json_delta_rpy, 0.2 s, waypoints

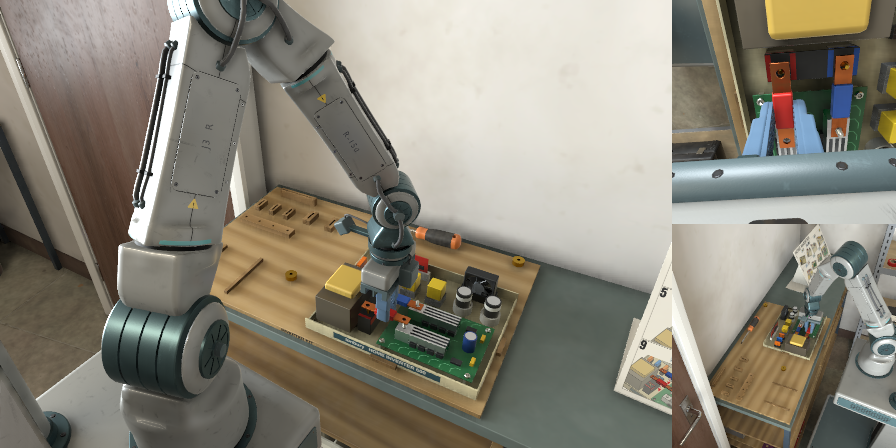R 405 -99 78, -1 0 -100, 100 7 -1, 17. Base. Camera -158 -390 702, 67 47 -57, 56 -83 -2

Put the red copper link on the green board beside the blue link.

{"arm": {"position": {"x": 0.1, "y": -0.9, "z": -1.3}, "rotation": {"roll": 0.0, "pitch": -0.1, "yaw": 0.0}, "grip": 0.00}}
